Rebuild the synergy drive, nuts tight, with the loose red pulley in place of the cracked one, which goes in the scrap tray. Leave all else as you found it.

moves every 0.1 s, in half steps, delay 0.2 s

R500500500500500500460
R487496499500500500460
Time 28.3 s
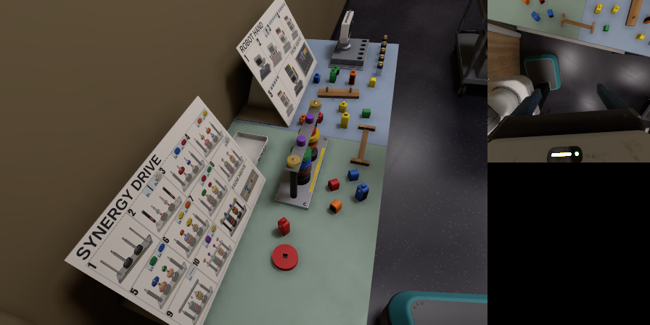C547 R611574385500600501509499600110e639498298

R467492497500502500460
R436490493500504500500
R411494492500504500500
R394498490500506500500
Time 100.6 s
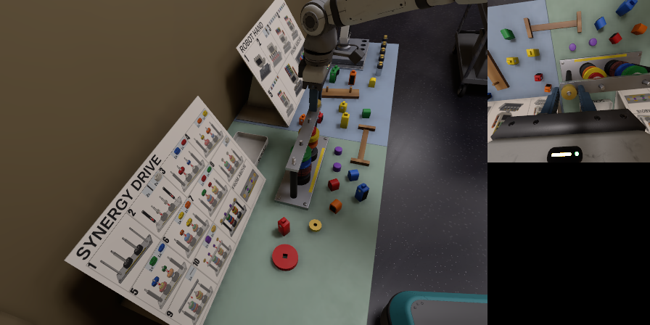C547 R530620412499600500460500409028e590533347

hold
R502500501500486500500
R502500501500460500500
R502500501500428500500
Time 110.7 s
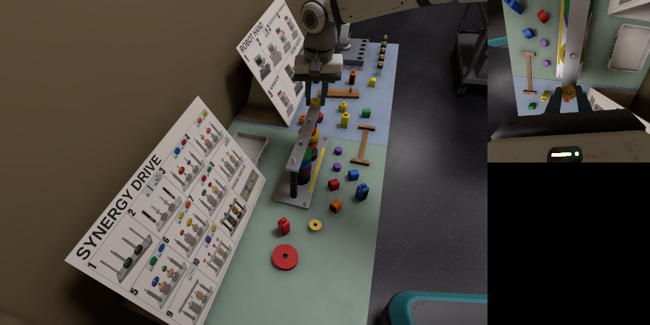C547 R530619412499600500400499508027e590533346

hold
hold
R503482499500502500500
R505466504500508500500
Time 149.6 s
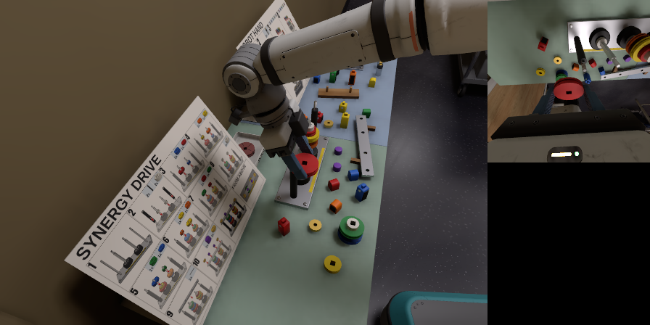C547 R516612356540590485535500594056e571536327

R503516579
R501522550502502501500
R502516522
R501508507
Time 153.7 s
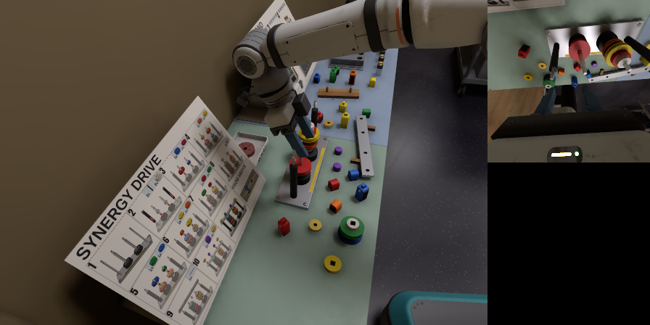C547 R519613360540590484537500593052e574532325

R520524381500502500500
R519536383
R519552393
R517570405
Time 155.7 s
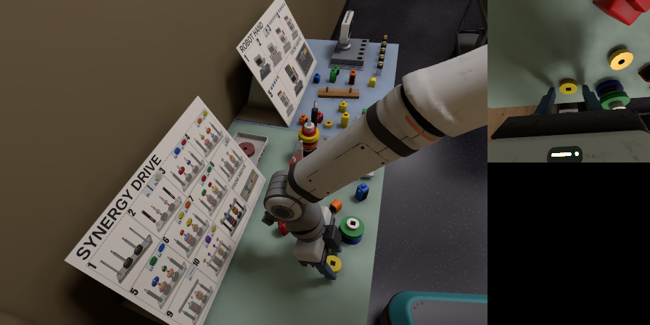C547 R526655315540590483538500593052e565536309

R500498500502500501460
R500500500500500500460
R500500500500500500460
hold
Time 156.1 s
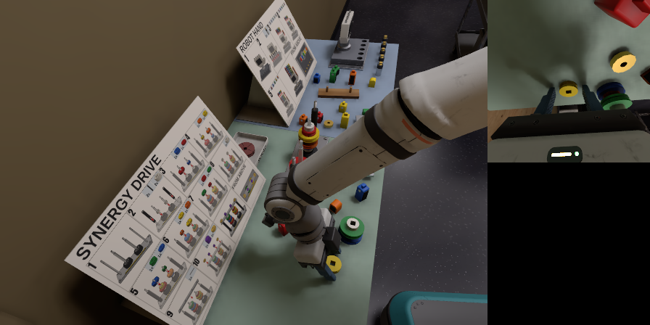C547 R526655315540590484538500593052e565536309

hold
hold
R500500500500500500460
R500500500500500500464
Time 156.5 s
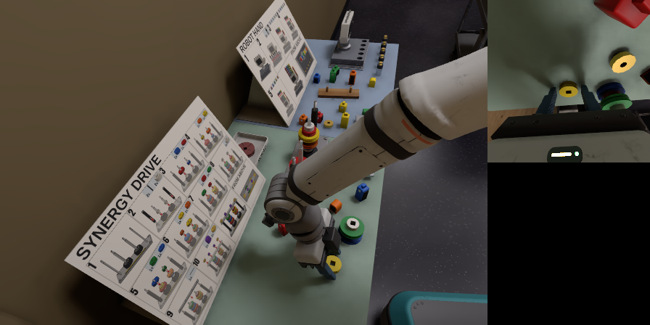C547 R526655315540590484538500593039e565536309

hold
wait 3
R502478501
R502452501
R500420506
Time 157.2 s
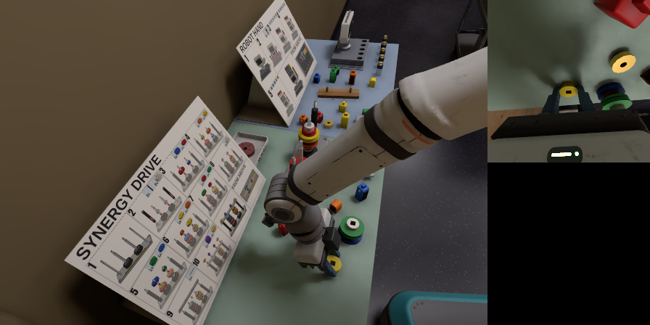C547 R526655315540590484538500593034e566535309

R498402514
R494394530
R494396543
R489406560
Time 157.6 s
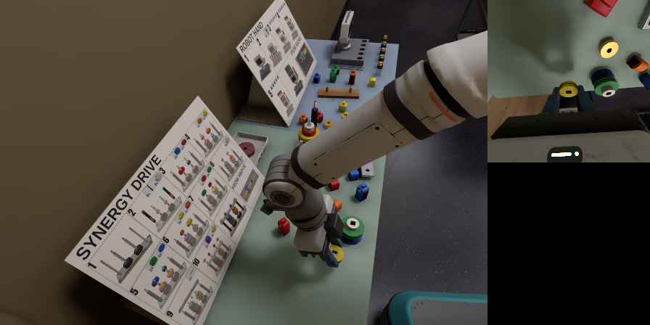C547 R526639317539591484538500593034e573526308

R487418575
R486432589
R484446597
R481462605
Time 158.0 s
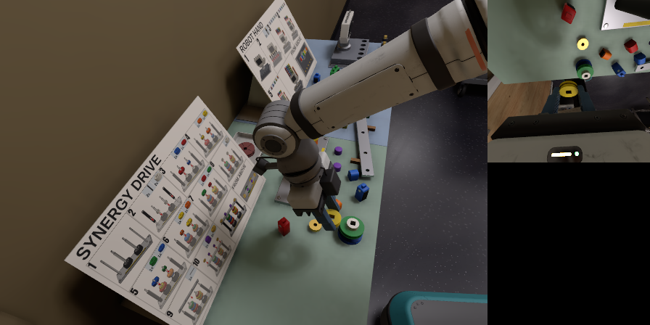C547 R524621329539591484538500593034e578524313

R480472608
R481482611
R481490611
R482498609
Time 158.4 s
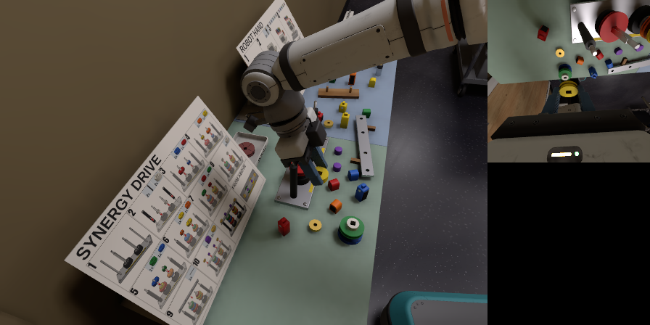C547 R521613350540590484538500593034e575530323

R481506605
R487518581
R492524553
R497518524
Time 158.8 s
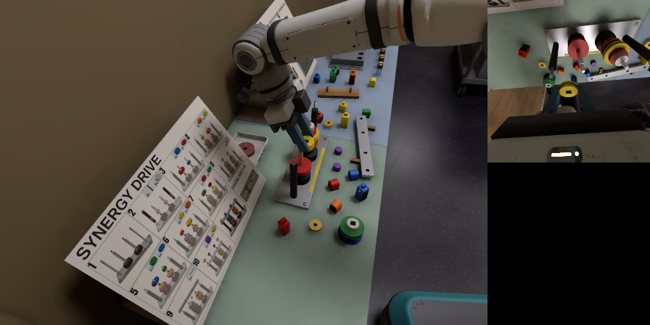C547 R518612372540590484538500593034e571543334

hold
hold
hold
hold
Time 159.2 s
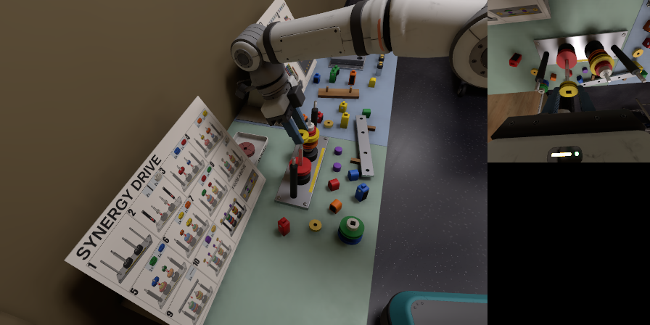C547 R517616377540590484537500593034e570546336

R501516498
R501530498
R501542498
R500542500
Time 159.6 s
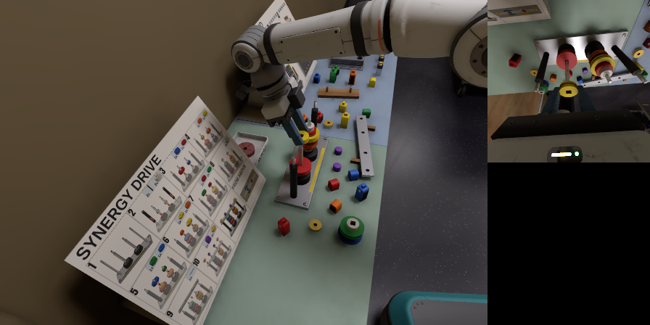C547 R517618376540590484538500593034e570546336

R500542500
R500542500
R500544500
R500544500
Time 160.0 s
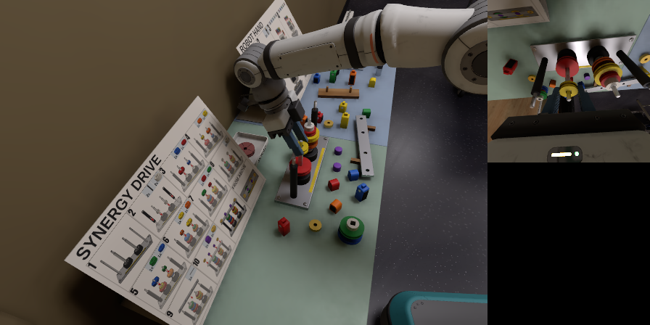C547 R517627376540590484538500593034e568549337

R500544500
R500542500
R500536500
R500526500
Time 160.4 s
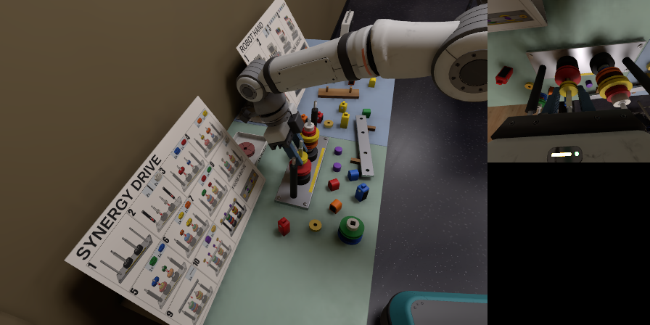C547 R517636376540590484538500593034e567552338

R500514500
hold
hold
R500506500500500500518
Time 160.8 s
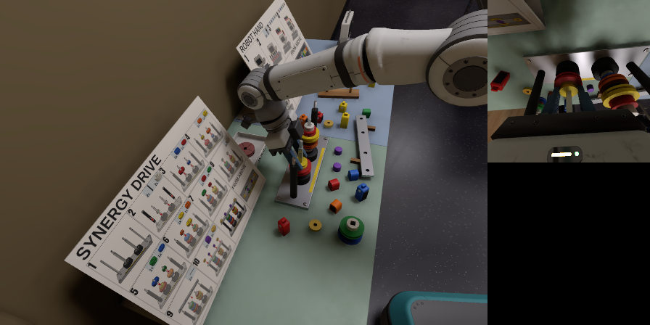C547 R517639376540590484538500593034e566554339

hold
hold
hold
hold
hold
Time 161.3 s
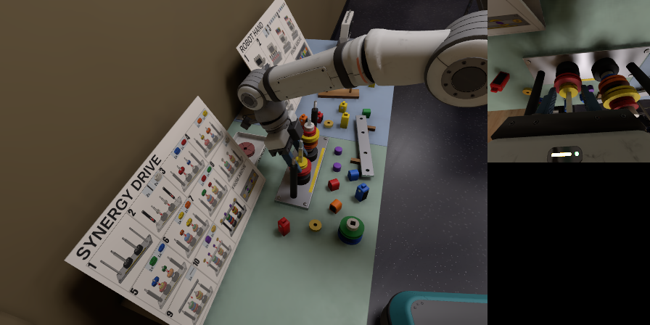C547 R517639376540590484538500593052e566554339

R501492498
R501472498
R500450500
R502434501
R502430501
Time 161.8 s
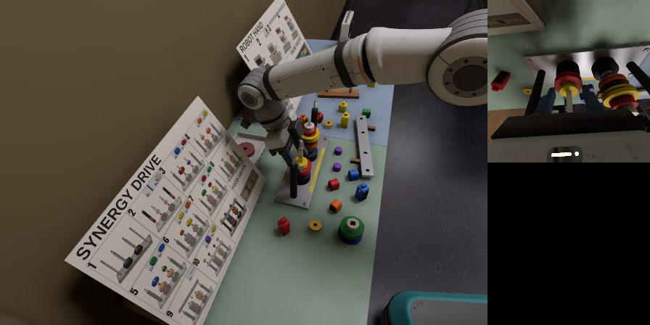C547 R517636376540590484538500593052e567552338

R500428500
R502434494500500500516
R508444486
R521460463502500505500
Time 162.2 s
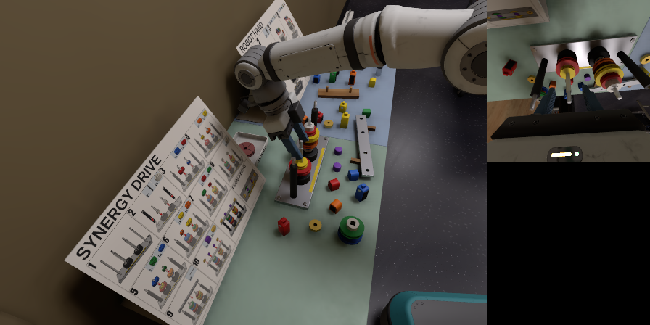C547 R517622376539591484538500593052e569546336

R536476437504500512500
R550488414506500517500
R555500406509500521500
R553512405510500523500
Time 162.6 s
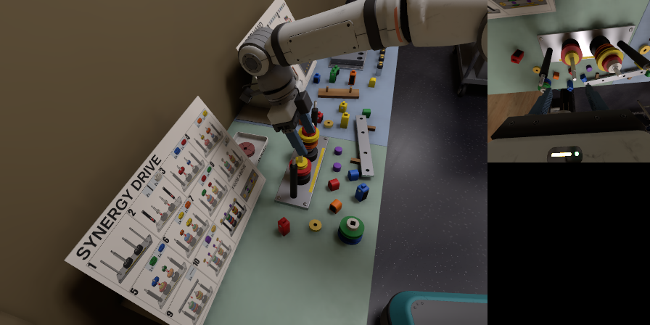C547 R522615367535593486537500593068e578530328

R552520404509500525500
R550532408509500525500
R547548415509500525500
R540568428507502525500
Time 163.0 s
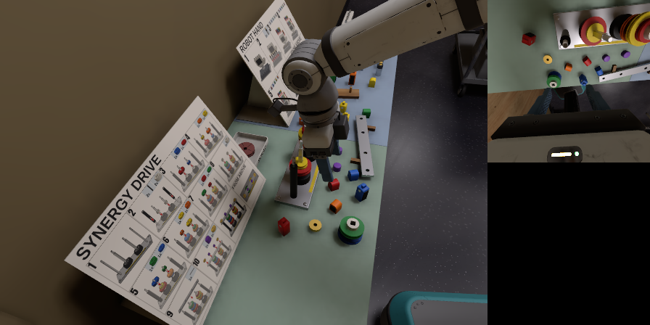C547 R532618348519598493537499593068e593513314

R531584446506502522500
R519586464506500517500
R507574481504500510500
R503550493501500507500
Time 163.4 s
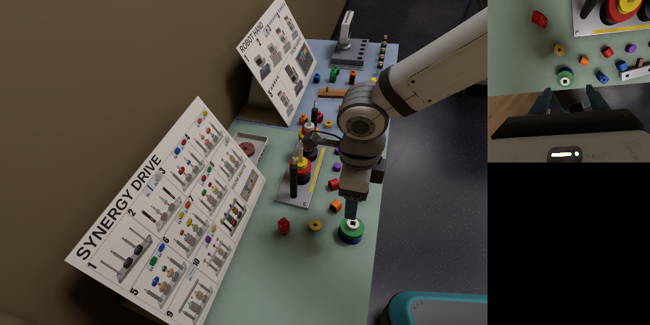C547 R539633335503600499538500592068e597510309

R501524498
hold
hold
hold
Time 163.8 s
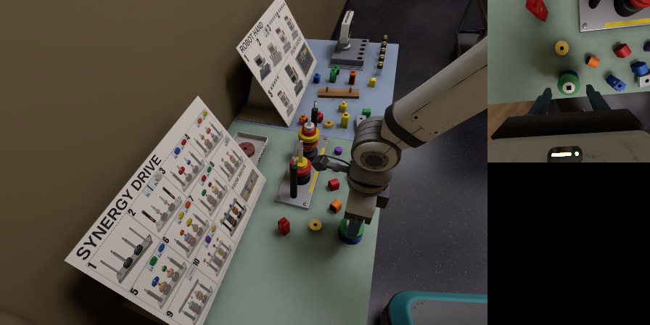C547 R540642333499600500538500592068e594512310

R497520501
R497542501501498498500
R499562502
R500562500
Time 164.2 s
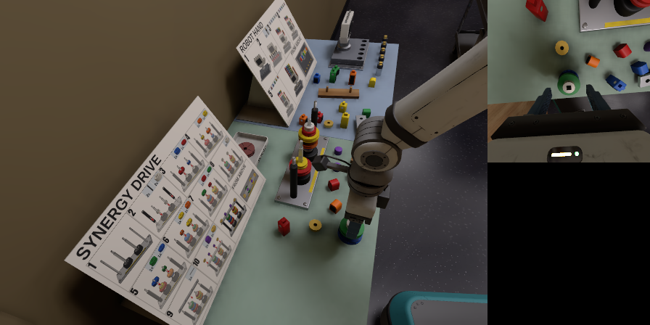C547 R539644333499600500538500592068e591514311

R502550501
R500536500
R500518500
hold
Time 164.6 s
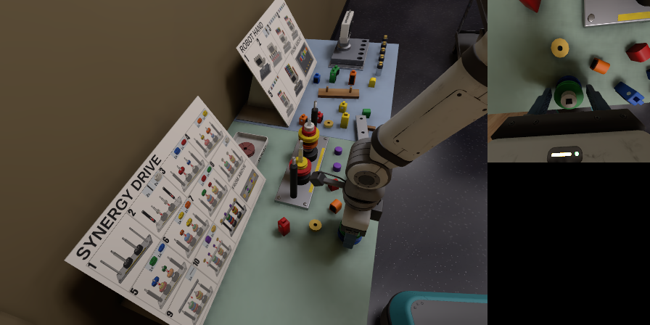C547 R539655334500600500537500593068e584519314

R500500500
R500500500499500502460
R500500500499500502460
R500500500500500500460
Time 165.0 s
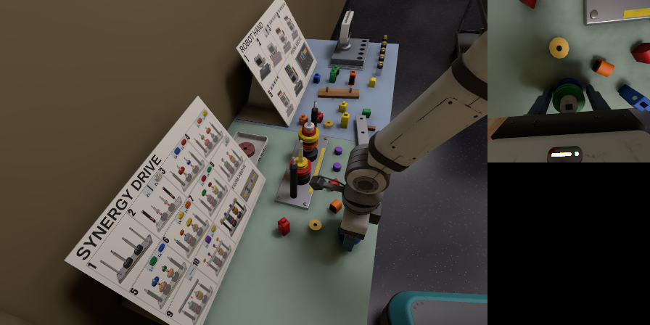C547 R539657334499600500537500593066e584519314

R500500500500500500460
R500500500500500500490
R500500500500500500490
R500500500500500500490
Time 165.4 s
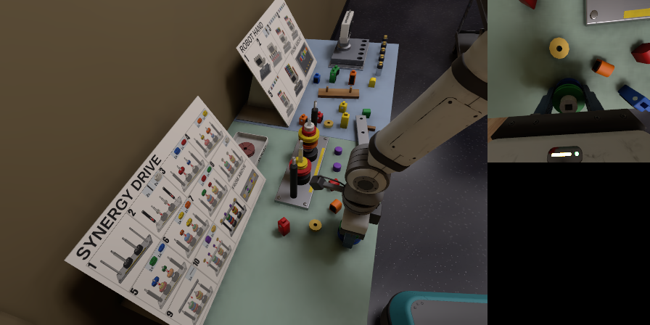C547 R539657334499600500537500593052e584519314

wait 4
R500482500
R500464500
R499448502
R499444502
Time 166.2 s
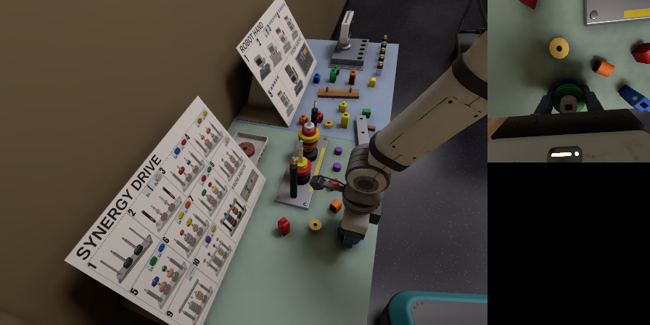C547 R539655334499600500537500593052e586518313

R498444506
R498446506
R496446509
R493444512
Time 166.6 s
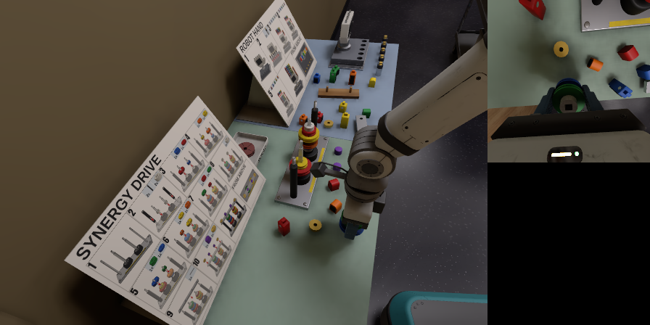C547 R539644334499600500537500593052e593513311

R491444516
R490444520
R486446524
R483446532
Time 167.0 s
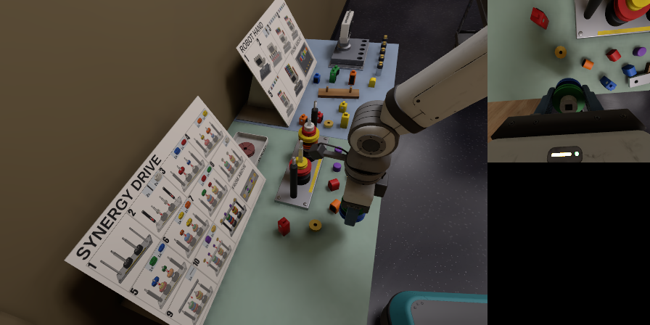C547 R538633337499600500537500593052e599509309

R477446540
R471446551
R462448567
R454456581
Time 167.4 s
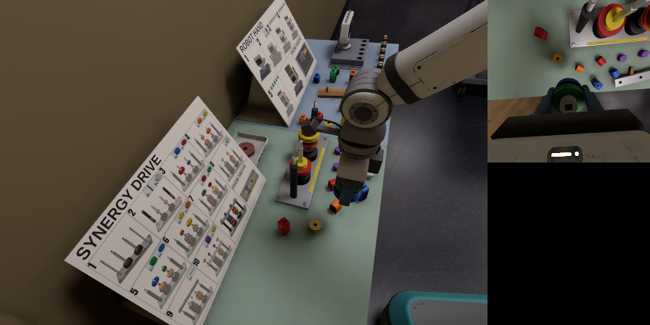C547 R534622344499600500537500593052e601508311

R447468593
R446480597
R447494595
R451504588
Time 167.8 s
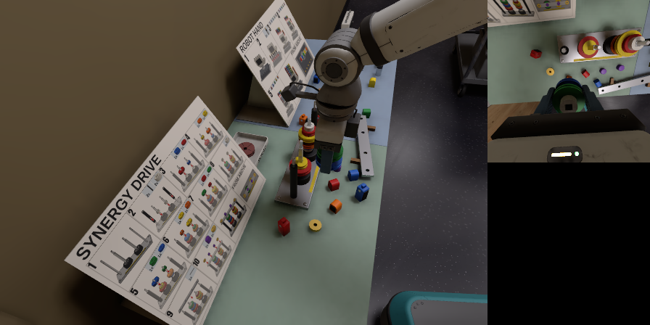C547 R525614360499600500537501593052e594514319

R464516563
R478522539
R491516516
R498506506
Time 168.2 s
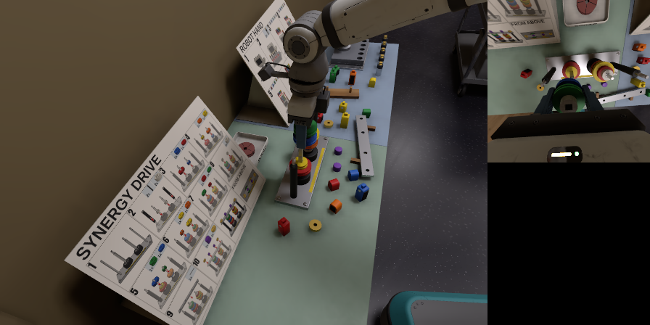C547 R517615376499600500537501593052e587523327

hold
hold
hold
R501512498500502500500
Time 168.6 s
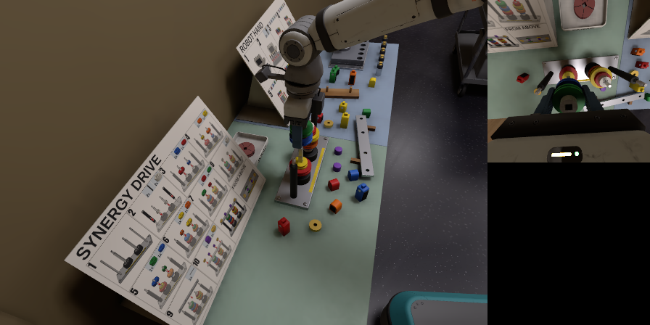C547 R516617377499600500537500593052e587523328

R501524498
R501536498
R501536498
R501536498
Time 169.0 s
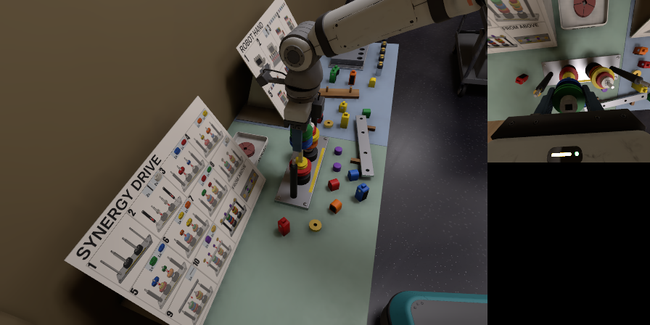C547 R516621377499600500538500592052e585524329

R500534500
R500536500
R500536500
R501534498
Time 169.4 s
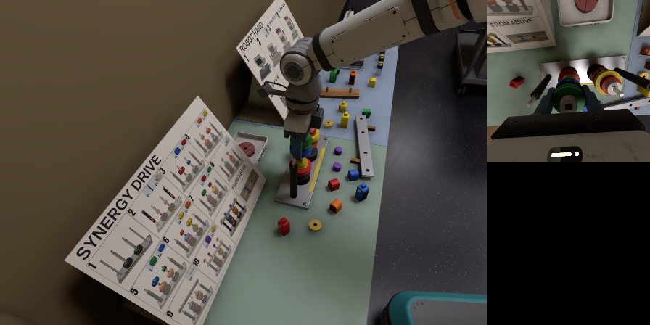C547 R516628377499600500538500592052e583527330

R501534498
R501532498
R500526500
R500514500
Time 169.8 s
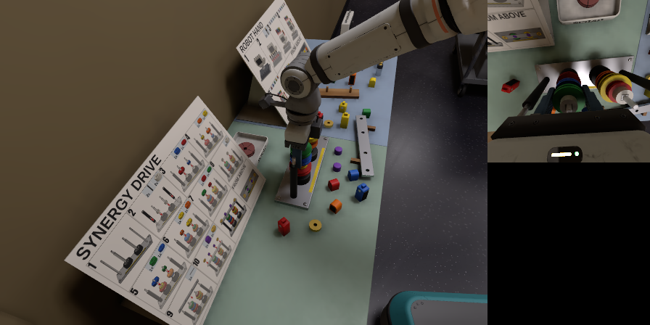C547 R516635377499600500538500592052e581529331

hold
hold
R501504498501500498516
hold
hold
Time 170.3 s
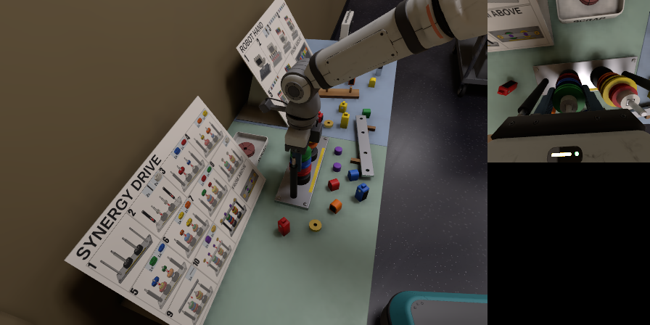C547 R516637377499600500538500592052e581530332

R500502500
hold
hold
R500488500
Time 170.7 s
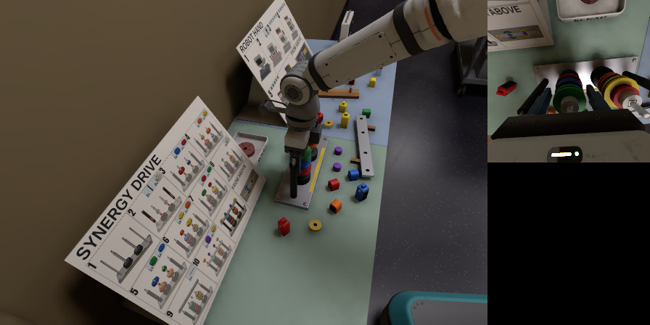C547 R516637376500600501538500592068e581530332

R500468500
R500446500
R500432500
R500428500500500500478
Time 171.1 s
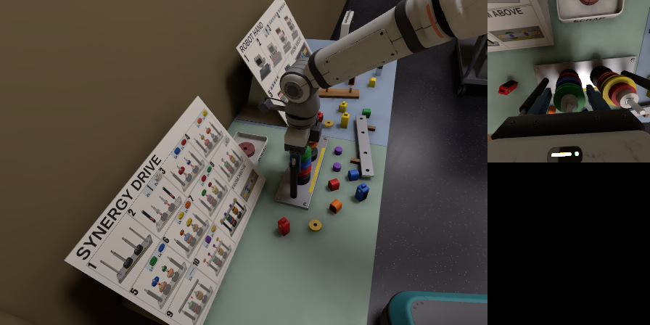C547 R516634376500600501538500592068e582528330

R502430501
R520442510500508500500
R547460528500522500500
R578480542498538499500
